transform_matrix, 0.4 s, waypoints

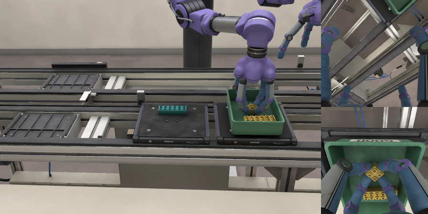R 747 -150 66, 0 0 -100, 93 36 0, 28, tips 0 -23 178, 24 0 178, 0 24 179, -23 0 178. L 732 87 210, 0 0 -100, -37 -93 0, 195, tips 0 110 179, 110 0 179, 0 -110 179, -110 0 179. Camera 1652 -776 652, -83 28 -48, 34 94 -3
right matrix: -0.363 0.932 0.001 0.747 0.932 0.363 -0.003 -0.150 -0.003 0.000 -1.000 0.066; gripper: 0.028; thumb: 0.000 -0.023 0.178; index: 0.024 0.000 0.178; middle: 0.000 0.024 0.179; ring: -0.023 0.000 0.178
left matrix: 0.928 -0.371 0.001 0.732 -0.371 -0.928 0.001 0.087 0.001 -0.001 -1.000 0.210; gripper: 0.195; thumb: 0.000 0.110 0.179; index: 0.110 0.000 0.179; middle: 0.000 -0.110 0.179; ring: -0.110 0.000 0.179

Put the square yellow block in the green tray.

right matrix: -0.368 0.930 0.001 0.747 0.930 0.368 -0.003 -0.150 -0.003 -0.001 -1.000 0.066; gripper: 0.057; thumb: 0.000 -0.040 0.178; index: 0.042 0.000 0.178; middle: 0.000 0.041 0.179; ring: -0.041 0.000 0.178
